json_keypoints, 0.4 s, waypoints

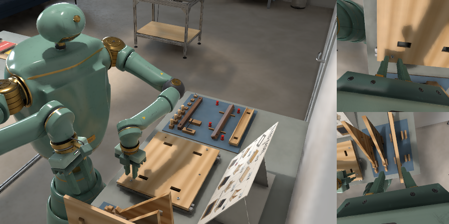R 472 -279 314, 26 5 -97, 27 -96 2, 45. L 375 6 80, 0 1 -100, 99 12 0, 24. Base. Camera 1084 -680 1037, -51 65 -56, 78 63 2
{"right": {"points": [440.9, -285.2, 430.2, 463.1, -247.9, 313.7, 480.4, -310.5, 315.1]}, "left": {"points": [375.7, 5.4, 199.7, 397.1, 9.0, 79.7, 353.8, 3.6, 79.7]}, "base": [0.0, 0.0, 0.000]}

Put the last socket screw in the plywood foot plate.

{"right": {"points": [440.8, -285.2, 430.3, 463.0, -248.0, 313.8, 480.3, -310.6, 315.2]}, "left": {"points": [367.8, 65.0, 204.7, 386.4, 76.5, 84.7, 348.4, 55.0, 84.7]}, "base": [0.1, -0.1, 0.000]}
